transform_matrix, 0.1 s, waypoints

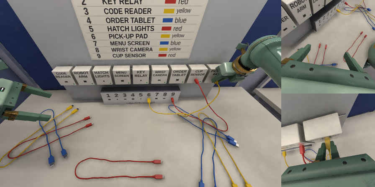R 561 -396 196, 50 0 -87, -2 -100 -1, 16. L 425 316 215, 29 -57 -77, -89 -45 0, 110. Base. Head -3 44. Camera 170 -4 503, 72 -4 -70, -5 -100 0
right matrix: 0.867 -0.024 0.498 0.561 -0.025 -1.000 -0.005 -0.396 0.498 -0.009 -0.867 0.196; gripper: 0.016
left matrix: 0.348 -0.891 0.292 0.425 -0.685 -0.454 -0.570 0.316 0.640 -0.001 -0.768 0.215; gripper: 0.110
base: 0.000 0.000 0.000
head: -0.053 0.769

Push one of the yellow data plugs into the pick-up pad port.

right matrix: 0.868 -0.023 0.496 0.561 -0.024 -1.000 -0.004 -0.395 0.496 -0.009 -0.868 0.196; gripper: 0.031
left matrix: 0.354 -0.888 0.294 0.425 -0.683 -0.460 -0.567 0.316 0.639 0.000 -0.769 0.215
head: -0.058 0.762
